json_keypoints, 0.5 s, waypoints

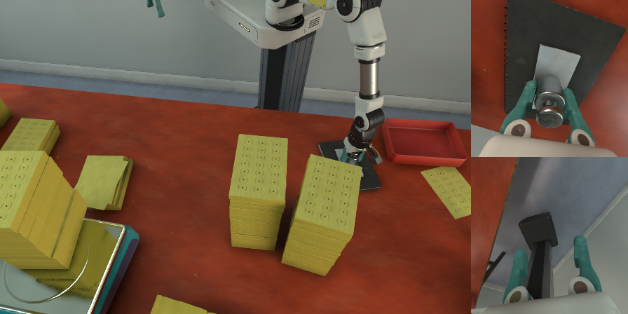R 338 -221 1036, 0 0 -100, 0 -100 0, 72. L 102 604 803, -1 0 -100, 88 -47 -1, 37. Camera 796 901 1693, -35 -48 -80, -80 60 -1
{"right": {"points": [338.4, -220.4, 1156.4, 338.5, -174.8, 1036.2, 338.5, -266.8, 1036.5]}, "left": {"points": [103.1, 603.9, 923.5, 127.4, 590.8, 803.3, 77.5, 617.6, 803.6]}}

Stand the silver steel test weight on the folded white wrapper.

{"right": {"points": [338.4, -220.0, 1156.6, 338.5, -174.2, 1036.5, 338.5, -266.2, 1036.7]}, "left": {"points": [103.0, 603.9, 921.8, 142.7, 582.3, 801.5, 61.8, 625.6, 802.0]}}
